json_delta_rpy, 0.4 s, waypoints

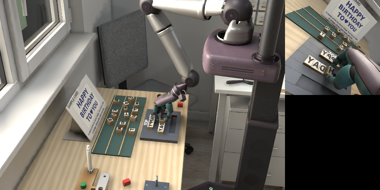R 323 4 38, 0 0 -100, 99 14 0, 11, tips 15 30 124, 15 66 125, 6 45 63, -10 42 56, -22 42 51. Base. Camera 11 1352 986, 25 -82 -51, -96 -29 0

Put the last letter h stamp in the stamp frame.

{"arm": {"position": {"x": -0.1, "y": -0.3, "z": -4.6}, "rotation": {"roll": 0.0, "pitch": 0.1, "yaw": -0.5}, "grip": 0.00, "thumb": {"thumb_x": 0.9, "thumb_y": 12.1, "thumb_z": -3.4}, "index": {"index_x": 1.0, "index_y": -11.7, "index_z": -3.5}, "middle": {"middle_x": 0.0, "middle_y": -0.8, "middle_z": 0.5}, "ring": {"ring_x": 0.3, "ring_y": -0.1, "ring_z": 0.2}, "little": {"little_x": 0.4, "little_y": 0.0, "little_z": -0.1}}, "base": {"forward": -0.1, "left": 0.2, "turn_left": 0.0}}
